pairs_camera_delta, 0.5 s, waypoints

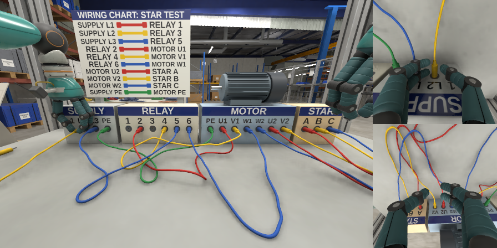R 311 -28 243, 0 88 47, -100 -1 0, 22, tips 0 -20 146, 12 19 147, -12 19 147. L -342 10 415, 1 94 35, -100 -1 4, 19, tips 0 19 145, 12 -17 146, -12 -17 147. Base. Head 0 15. Camera 183, 0 -97 -26

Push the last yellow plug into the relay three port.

R: position x=+0 y=+0 z=+0 rotation rx=-0.9 ry=-0.2 rz=-0.2 grip=+1 thumb thumb_x=+0 thumb_y=-1 thumb_z=+0 index index_x=+0 index_y=+0 index_z=+0 middle middle_x=+0 middle_y=+0 middle_z=+0 | L: position x=-84 y=-19 z=-25 grip=+3 thumb thumb_x=+0 thumb_y=+1 thumb_z=-1 index index_x=+0 index_y=-2 index_z=+0 middle middle_x=+0 middle_y=-2 middle_z=+0 | base forward=+0 left=-1 turn_left=+0.0 | head pan=+0.4 tilt=-0.3
